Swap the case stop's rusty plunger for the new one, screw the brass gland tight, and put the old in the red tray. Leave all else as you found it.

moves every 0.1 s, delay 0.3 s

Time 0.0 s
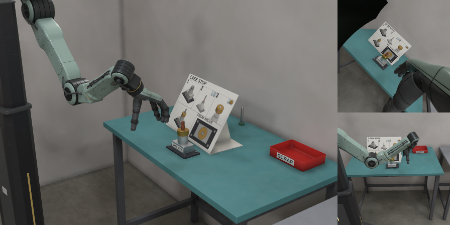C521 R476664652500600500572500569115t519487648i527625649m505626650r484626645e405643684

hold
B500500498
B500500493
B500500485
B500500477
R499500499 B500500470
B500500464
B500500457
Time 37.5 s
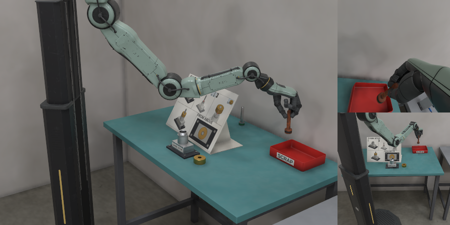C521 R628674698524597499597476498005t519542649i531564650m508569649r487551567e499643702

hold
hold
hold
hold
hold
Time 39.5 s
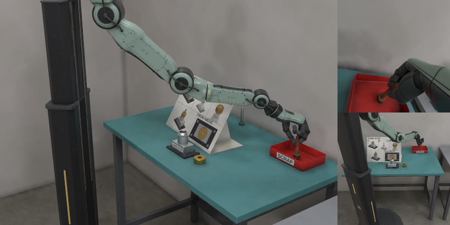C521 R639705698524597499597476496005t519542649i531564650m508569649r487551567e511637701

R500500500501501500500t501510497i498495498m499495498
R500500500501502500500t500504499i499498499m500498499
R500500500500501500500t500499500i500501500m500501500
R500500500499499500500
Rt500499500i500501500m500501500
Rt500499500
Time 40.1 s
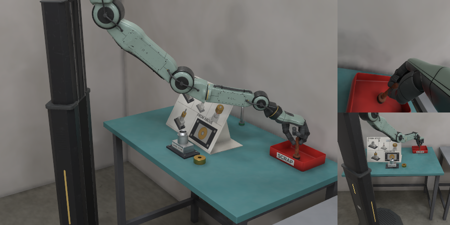C521 R639706698525597499597475494006t518542649i531564650m508570650r487551567e512636701

Rt501497500i500503500m500503500
R499499500t501493500i500509500m500507500r500499503
R499491500t501491500i501516500m500511500r500498507
R500482500t500490500i500515500m500511500r500497508
R500471501501501501500t500490500i499512500m500510500r500498507
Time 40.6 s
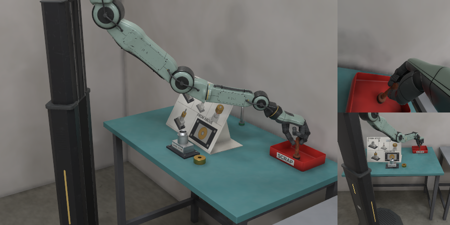C521 R639706698525597498597475495011t518540649i531567650m508572650r487551567e512636701

R498462503502503501500t500494500m500505500r500500505
R495461509502505501500r500500504
R491468517501505502500i500501500
R486478529501505502500m500499500
R482488540502506502500
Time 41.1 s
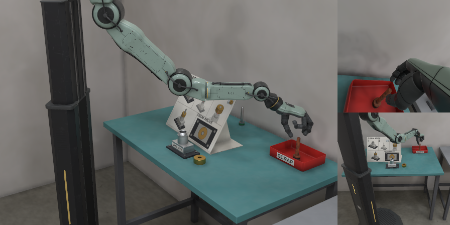C521 R638693698524597499597476493041t519526649i531586650m508587650r487548577e509639702

R479497545502507502500
R478500547502507502500
R477501548502507503500
R477501548502507503500
R477501547502506502500
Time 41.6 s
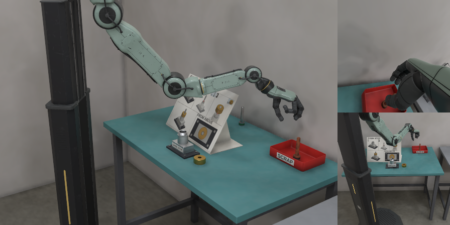C521 R630683715522598500596479481042t519525649i530587650m508587650r487548580e502645711

R477502548502506502500
R478501548502507503500
R477501547502507503500
R477501547502506502500
R477501547502506502500
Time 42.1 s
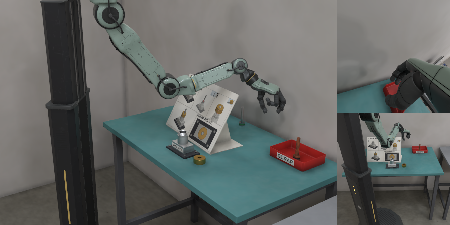C521 R617683741519598502593483468042t519525649i530587650m508586650r487548580e495649723

R478501547502506503500
R478501547503507503500
R478500546503507502500
R478501546502506502500
R479503545502506502500
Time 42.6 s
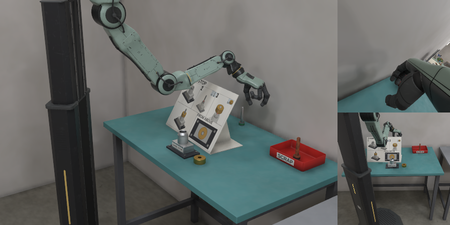C521 R604684767515599503589488456042t519525649i530587650m508586650r487548580e492648735

R482506541502506502500
R489515533502505502500
R496522524501504502500
R501522514501503502500
R503517506502502501500
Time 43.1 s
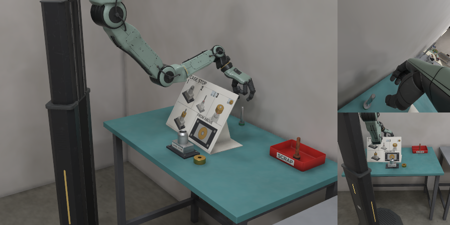C521 R592685792513599506583493444042t519525649i530587650m508586650r487548580e491643749

R502509502
hold
R500499500
hold
R500501500500501500500t500502500i500498500m500498500
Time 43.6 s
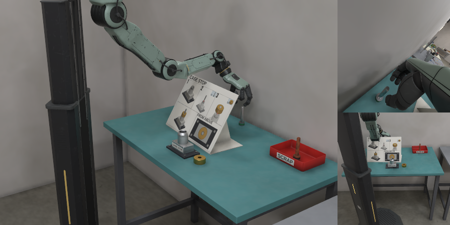C521 R592695799511599507580496440042t519525649i530587650m508586650r487548580e493637755

R502505500t500506500i500495500m500495500
R504509501i500495500m500495500
R505514501t500505500i500495500m500495500
R505516501t500505500i500495500m500495500
R504516501t500504500i500495500m500495500
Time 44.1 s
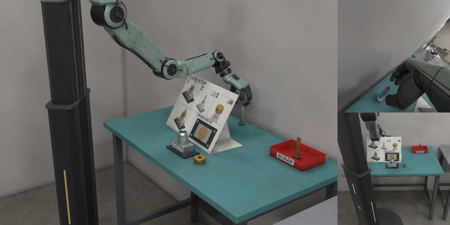C521 R592695800511599507579496439040t519526649i530586650m508585650r487548580e494637755

R502516500t500505500i500494500m500495500
R501512500t500504500i500494500m500495500
R500507500t500505500i500494500m500495500
Rt500505500i500494500m500495500
Rt500505500i500494500m500495500
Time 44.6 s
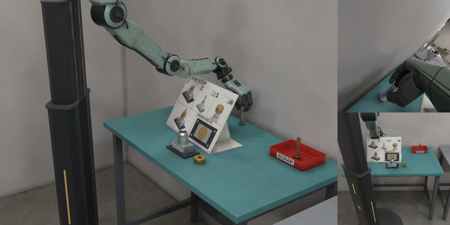C521 R595705800511599507579496439022t519535649i531576650m508576650r487548580e497633757

R500500500t500502500i500494500m500494500
Rt500499500i500494500m500494500
Rt500505499i500498499m500498499
Rt501512497i499497498m500498498r500501497
Rt502519494i499496497m499496496r500500496
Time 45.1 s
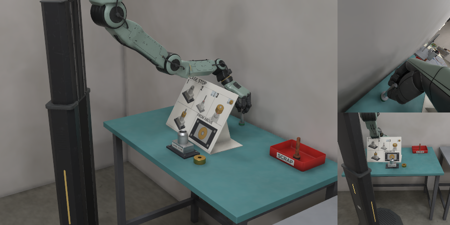C521 R595706800511599507579496439010t519540649i531568650m508570650r487548580e497632757

Ri498494497m499493496
Ri498492497m499491496r500500497
Rr500500497
Rm500492497r500500497
Rr500501497
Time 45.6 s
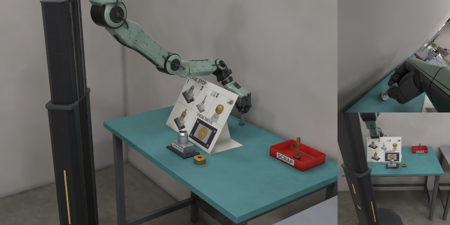C521 R595707800511599507579496439005t520544648i531567650m508569650r487548576e497632757

R500500500r500501497
hold
R500499500t501515495r500501497
R500495500
R500490499
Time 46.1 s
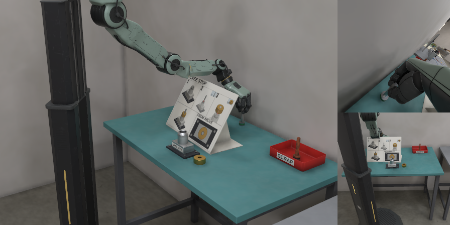C521 R595707800511599507579496439005t520543648i531567650m508568650r487549571e497632757

R500484497500499500500r500501498
R500479494500497500500
R501471489500496500500
R502465482500496500500
R505462475500495500500
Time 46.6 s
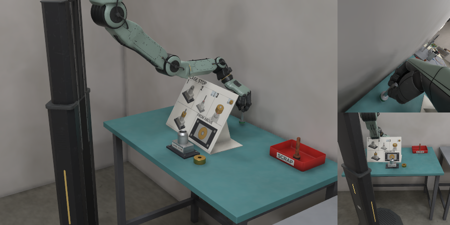C521 R595703800511599507580496440005t520543648i531567650m508568650r487551568e496634756

R507463469500494500500
R510467463500494500500
R512474458500494500500
R515482455500494500500
R516488453499494500500
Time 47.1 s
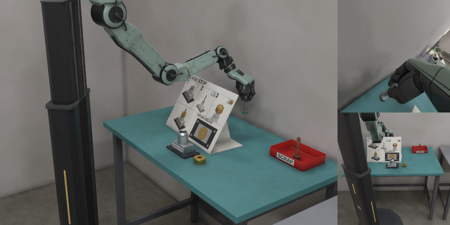C521 R596687791511599508584496446005t520543648i531567650m508568650r487551567e493642747

R516492452499494500500
R516496452500494500500t500514495r500501500
R514496451500495500500
R510496451500495500500
R504497450500494500500
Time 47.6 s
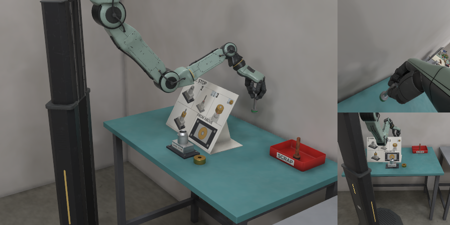C521 R605676764509599509591495458005t520543648i531567650m508568650r487551567e495646733

R499497450500494499500
R491496451500494499500
R483497453500494500500
R475498457500495500500
R468498461500495500500
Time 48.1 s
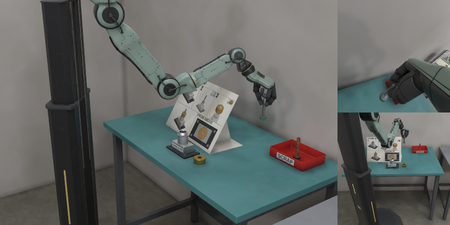C521 R609674739508599510594496467005t519543648i531566650m508568650r487552567e495650719

R462498467500494501500
R459499472500494501500
R456500476500494501500
R454500480500494501500
R457500483500495501500
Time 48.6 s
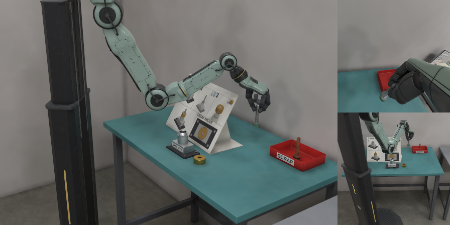C521 R596673715508599511597495478005t519543648i531566650m508568650r487552567e483658708

R461500486500495501500
R470500490500496501500
R480500493500497501500
R490500496
hold
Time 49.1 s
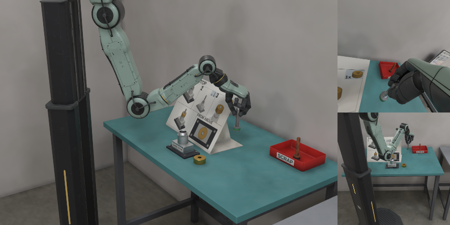C521 R573673704507599512599494489005t519543648i531566650m508568650r487552567e464665703

hold
hold
hold
B493500500
B481500500
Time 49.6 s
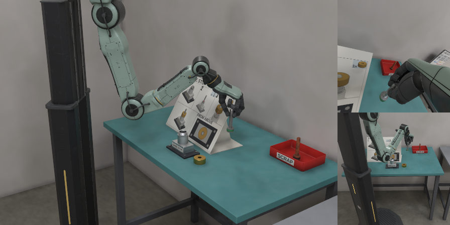C521 R565673701506599512600495493005t519543648i531566650m508568650r487552567e460666703

B468500500
B458500500
B451500500
B448500500
B449500500
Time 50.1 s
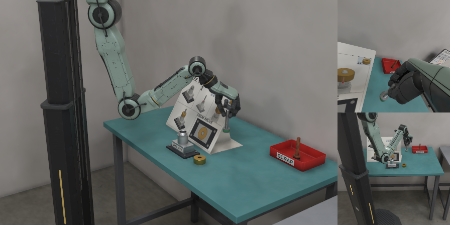C521 R561674702505599512600496493005t519543648i531566650m508568650r487552567e453666704

B454500500
B462500500
B472500500
B485500500
R503501500500500501500
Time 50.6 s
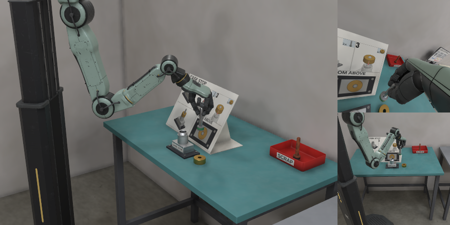C521 R530673706506599512600495492005t519543648i531566650m508568650r487552567e426666708

hold
hold
hold
hold
hold
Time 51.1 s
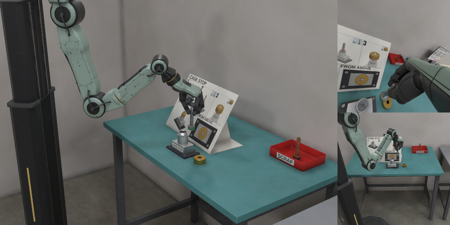C521 R523673707506599512600495492005t519543648i531566650m508568650r487552567e419666709

hold
Rt500514496i498492497m500491496
hold
hold
R496499504
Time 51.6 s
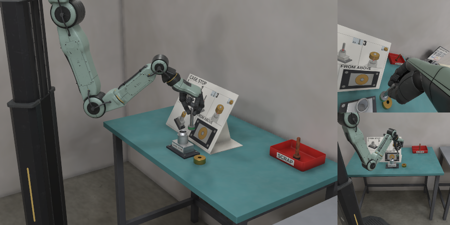C521 R523673707505599512600495492005t519543648i531566650m508568650r487552567e419666709

R493500509
R489501517499500499500
R484502524498500498500
R482505525
R483508522499500499500
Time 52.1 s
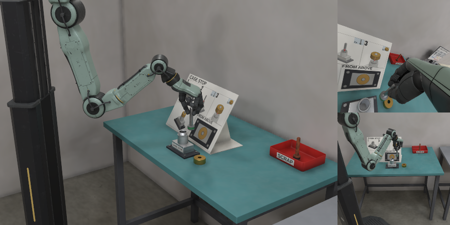C521 R522673709505599512600496492005t519543649i531566650m508568650r487552567e417666709

R488510515
R495511507
R499508503500500500500
hold
R499500500
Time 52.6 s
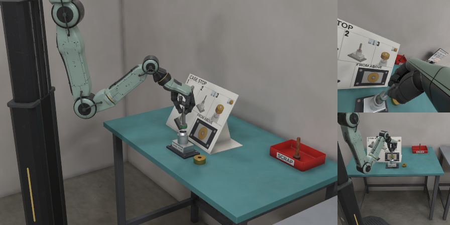C521 R514677720508599509599493492005t519543649i531566650m508568650r487552567e406668713

hold
hold
R500501500499500500500
R500503501498500501500
R500504501
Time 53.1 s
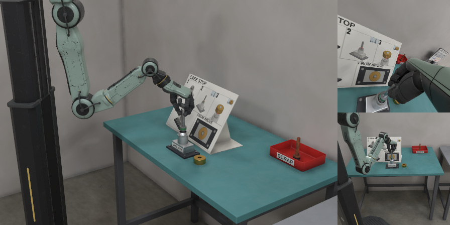C521 R513679721508599509599493492005t519543649i531566650m508568650r487552567e404668713

R500504500
R500504500
R500504500
R500504500
R499505500
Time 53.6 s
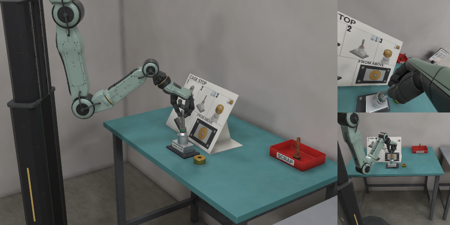C521 R513682721507600507600494493005t519543649i531566650m508568650r487552567e404669713

R500505500
R500504500
R500504500
R499504500
R499504500
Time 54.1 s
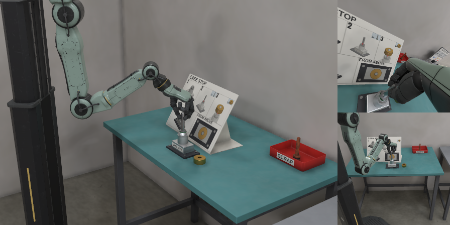C521 R513685721507599507600494493005t519543649i531566650m508568650r487552567e402669713

R500505500
R500505500
R500505500
R500504500t501515495m499491495
R500504500
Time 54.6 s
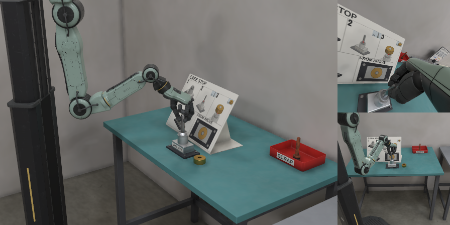C521 R513687721507599507600494493005t519543649i531566650m508568650r487552567e401669713

R500504500
R499504499
R499504499
R500505500
R500505500
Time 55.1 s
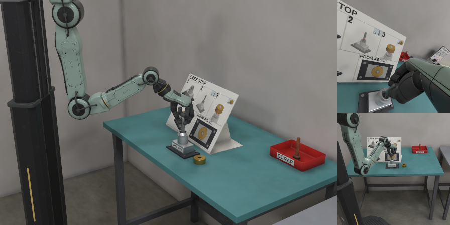C521 R513690721507599507600494493005t519543649i530566650m507568650r487552567e400669713

R500504500
R500504500
R499505500
R499505500
R500504500
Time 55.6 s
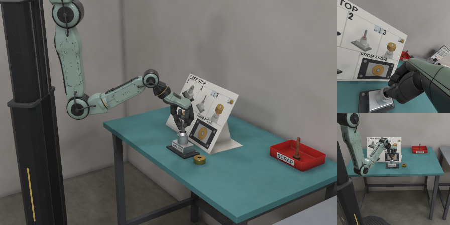C521 R513693721507599507600494493005t519543649i530566650m507568650r487552567e398669713

R500504500
R500505500
R500499500500500500500
R500499500
hold
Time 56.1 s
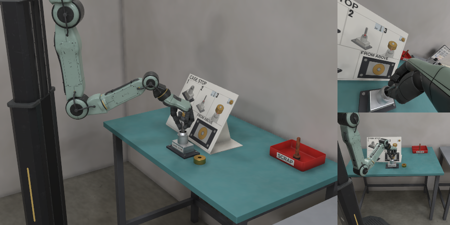C521 R513695721507599507600493493005t519543649i530566650m507567649r487552567e397669713

hold
hold
hold
Rt501514496i499493498
R500500500500501501500t500507498i499497499m500496498
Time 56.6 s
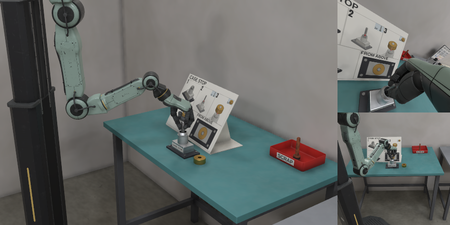C521 R513695721507599507600493493005t519543648i530566650m507568649r487552567e397669713

Rt500499500i499500500m500501500
Ri500501500
R499501499500499500500
Rt500499500i500501500m500501500
R500500500i500501500m500502500
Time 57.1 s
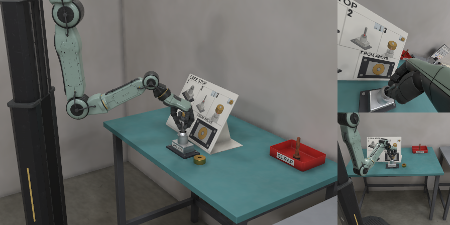C521 R513695721506600507599494492007t519542649i530567650m507569650r487552567e398669713

Rt500495500i500506500m500506500r500499501
R500499500t500492500i500513500m500510500r500498506
R500491500t500490500i499515499m500511500r500496508
R500481500t500489500i500512499m501511500r500497508
R501472498499499500500t500489500i500509500m501510500r500499506
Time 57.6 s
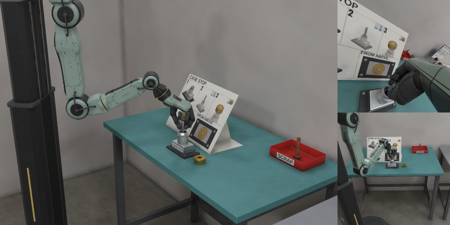C521 R513695721506600508600494493015t519538649i531572650m507573649r487551568e398669713

R503467495499498501500t501489500i500509500m501511500r500500504
R509472487499497501500t500488500i500510500m500511500
R515483477499497501500t500488500i500511500m500511500r500500502
R521494468499496502500t500488500i500511500m500511500
R526503461498496502500t500489500i500511500m500511500
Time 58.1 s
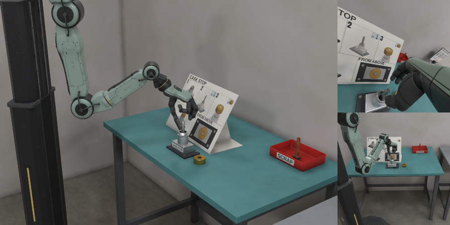C521 R513684720506600507600494494047t519523649i531589650m508589650r487548578e403669713

R526514459498496501500i500508500m500508500
R524523463498496501500
R519535471497496501500
R513544480497496501500
R507546489498496500500
